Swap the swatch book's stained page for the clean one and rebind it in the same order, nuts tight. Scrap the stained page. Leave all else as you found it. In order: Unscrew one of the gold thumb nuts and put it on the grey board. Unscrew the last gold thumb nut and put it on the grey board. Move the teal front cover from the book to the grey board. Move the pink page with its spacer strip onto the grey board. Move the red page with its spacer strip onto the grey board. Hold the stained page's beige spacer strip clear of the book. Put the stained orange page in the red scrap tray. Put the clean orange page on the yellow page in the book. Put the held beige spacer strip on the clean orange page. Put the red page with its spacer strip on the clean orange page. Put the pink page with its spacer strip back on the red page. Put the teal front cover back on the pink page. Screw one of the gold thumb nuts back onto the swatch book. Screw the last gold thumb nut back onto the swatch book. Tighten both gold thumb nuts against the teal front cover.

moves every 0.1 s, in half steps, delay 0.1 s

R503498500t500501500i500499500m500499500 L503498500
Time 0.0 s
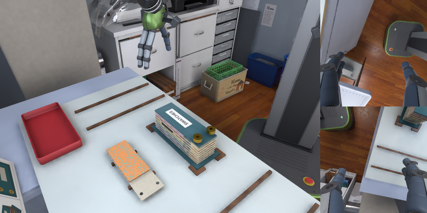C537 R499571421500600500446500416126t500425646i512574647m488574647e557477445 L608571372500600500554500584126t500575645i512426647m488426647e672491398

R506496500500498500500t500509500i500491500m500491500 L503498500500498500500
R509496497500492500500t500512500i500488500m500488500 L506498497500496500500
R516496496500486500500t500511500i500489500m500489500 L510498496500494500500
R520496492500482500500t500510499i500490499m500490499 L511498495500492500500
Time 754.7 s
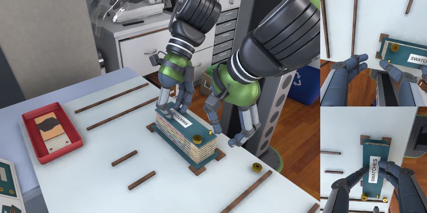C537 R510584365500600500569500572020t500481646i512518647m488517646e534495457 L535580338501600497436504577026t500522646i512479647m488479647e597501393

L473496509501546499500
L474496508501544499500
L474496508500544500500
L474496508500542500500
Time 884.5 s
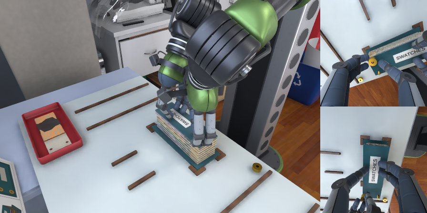C537 R510584365500600500569500572020t500481646i512518647m488517646e534495457 L521583342500600499490501599021t500520645i512482646m488482647e582497380

hold
hold
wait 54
L501506501t500501500i500499500m500499500
L503512500497500500500
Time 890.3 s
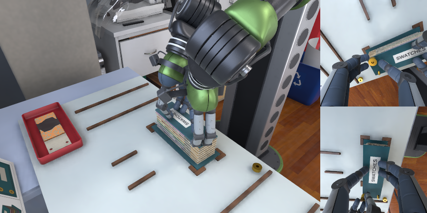C537 R510584365500600500569500572020t500481646i512518647m488517646e534495457 L521583342500600499490501599021t500520645i512482646m488482647e582497380

L504514499
L503510500
hold
hold
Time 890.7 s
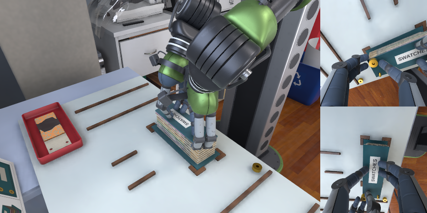C537 R510584365500600500569500572020t500481646i512518647m488517646e534495457 L521585341500600498490502599022t500520645i512481646m488481647e582496380

hold
Lt500501501
hold
hold
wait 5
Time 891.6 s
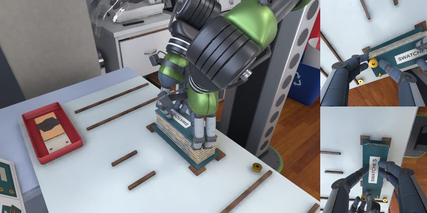C537 R510584365500600500569500572020t500481646i512518647m488517646e534495457 L521585341500600498489502599022t500520645i512481646m488481647e581496380

hold
hold
hold
hold
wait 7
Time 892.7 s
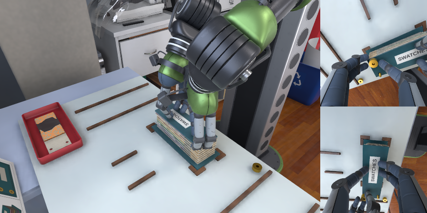C537 R510584365500600500569500572020t500481646i512518647m488517646e534495457 L521585341500600499490501599022t500520645i512481646m488481647e581496380

hold
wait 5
L503502503
L503500503
hold
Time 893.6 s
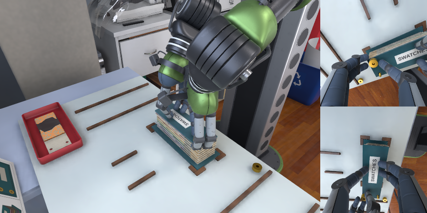C537 R510584365500600500569500572020t500481646i512518647m488517646e534495457 L521585341500600498489501599022t500520645i512481646m488481647e581496380

L501500501
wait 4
Lt500499500m500502500
Lt500495500i500505500m500506500
hold
Lt500495500m500505500
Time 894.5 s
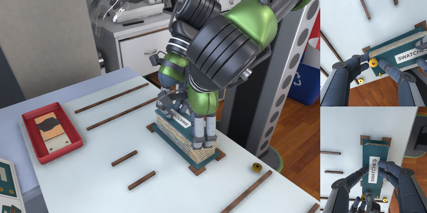C537 R510584365500600500569500572020t500481646i512518647m488517646e534495457 L521585341500600498490502599018t500518645i512483646m488484647e582496380

Lt500499500i500501500m500501500
Lt500497499i500502499m500503499
hold
hold
Li500501500
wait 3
L500500503500476500500
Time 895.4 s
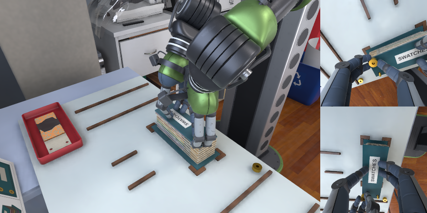C537 R510584365500600500569500572020t500481646i512518647m488517646e534495457 L521585341500600498490502599011t500515645i512486646m488487647e582496380

L500500503500452500500
L500500503500434500500
L499500501499430501500
L500500500499428501500
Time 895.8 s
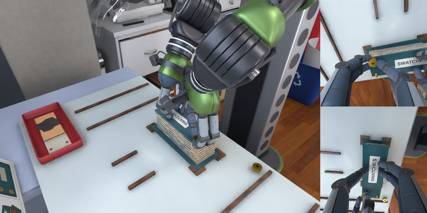C537 R510584365500600500569500572020t500481646i512518647m488517646e534495457 L521585341501600498462502593010t500514645i512487646m488488646e584497382

L500498500499428501500
L500500500500428500500
L499500501500430500500
L500500503500430500500
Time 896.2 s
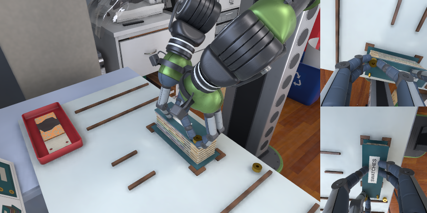C537 R510584365500600500569500572020t500481646i512518647m488517646e534495457 L521585341502600499426502567010t500514645i512487646m488488646e590499387

L501500501499430501500
L501500501499430501500
L500500500499430501500
L500500500497430500500
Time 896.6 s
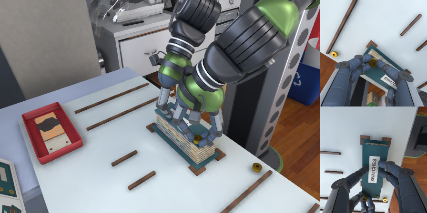C537 R510584365500600500569500572020t500481646i512518647m488517646e534495457 L521585341502600500405502530009t500514645i512487646m488488646e595500392

L501498501497430500500
L500498500497430500500
L500498500499434501500
L499498501499454501500
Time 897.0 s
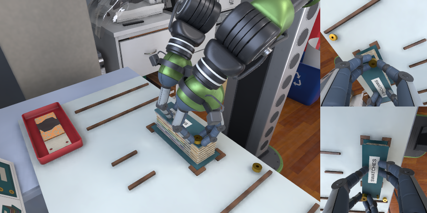C537 R510584365500600500569500572020t500481646i512518647m488517646e534495457 L521585341502600500401502487010t500514645i512487646m488488646e599501396

hold
hold
hold
L500500503500500500500
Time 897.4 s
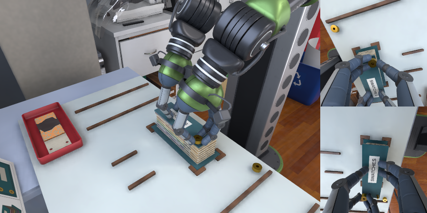C537 R510584365500600500569500572020t500481646i512518647m488517646e534495457 L521585340502600500404502472010t500514645i512487646m488487647e600501397

hold
L500498503t500501500i500499500m500500499
L501496501500506500500t500504501i500496501m500497500
L503496503500538500500t500506501i500495501m500494501
L503496503500576500500m500494500
L501498504500602500500i500497500m500496500
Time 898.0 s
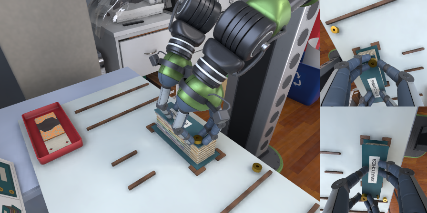C537 R510584365500600500569500572020t500481646i512518647m488517646e534495457 L521585341502600500402502479015t500517645i512484647m488485646e600501397

L500498503500612500500
L499498501501614501500t500501500
L500498503501614501500
L501498504503612500500
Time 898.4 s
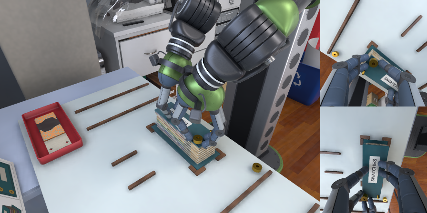C537 R510584365500600500569500572020t500481646i512518647m488517646e534495457 L521585341502600498409503542022t500520646i512481647m488481646e594500392

L504500507501612499500
L506502509501614499500
L508504509501608499500
L511504509501574496500
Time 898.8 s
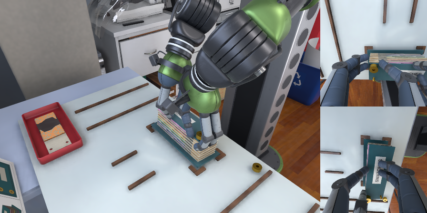C537 R510584365500600500569500572020t500481645i512519647m488517646e534495457 L520584340499600497457502590022t500520645i512481647m488481647e586498383

L511504506501538496500
L511506506
hold
hold
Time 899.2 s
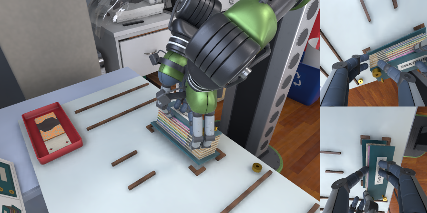C537 R510583365500600500569500572021t500480646i512519647m488518646e534495457 L520584341499600499489501599019t500517644i512481647m488481647e581496380

hold
Lt500499501i500504500m500503500
Lt500498501i500505500m500505500
Ri500498500 Lt500498501i500505500
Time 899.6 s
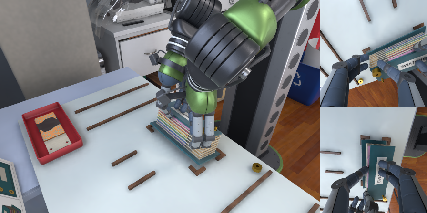C537 R510583365500600500569500572022t500480646i512520647m488518646e534495457 L520584341499600499489501599018t500516644i512481647m488481647e581496380

Lt500499501i500505500m500505500
Lt500500501i500503499m500502499
Lt500500501i500502499m500502499
Li500502499
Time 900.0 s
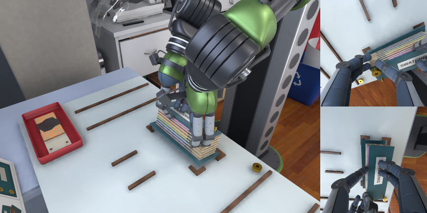C537 R510583365500600500569500572021t500480646i512519646m488518646e534495457 L520584341499600499490501599007t500511644i512487647m488487646e581496380

Lt500502501i500500501m500500501
Lt500501500i500501500m500501500
hold
Li500502499
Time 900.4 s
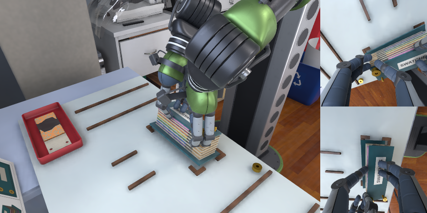C537 R510584365500600500569500572021t500480646i512518646m488518646e534495457 L520584341499600499490501599005t500510644i512488646m488487646e581496380

Lt500501501
Li500501500
hold
hold
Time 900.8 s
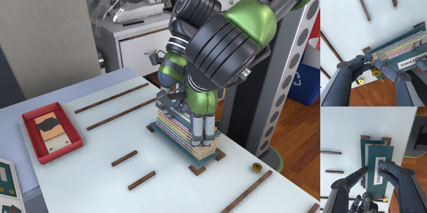C537 R510583365500600500569500572022t500479646i512518646m488518646e534495457 L521584341500600499490501599003t500509644i512490646m488487646e581496380

Lm500501500
Lt500501500
hold
Lt500502501
